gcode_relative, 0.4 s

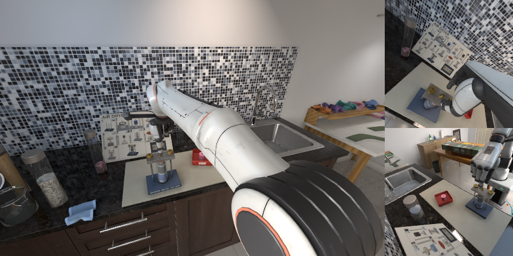R 634 144 224, 0 0 -100, 100 8 0, 21, tips 21 37 177, 22 97 179, 9 62 105, -14 57 93, -31 56 84. Camera 30 136 618, 86 -20 -46, -23 -97 0

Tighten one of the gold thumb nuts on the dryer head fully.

G91 G1 X0.8 Y-11.2 Z-0.8 A0.1 B0.1 C16.4 S20.9
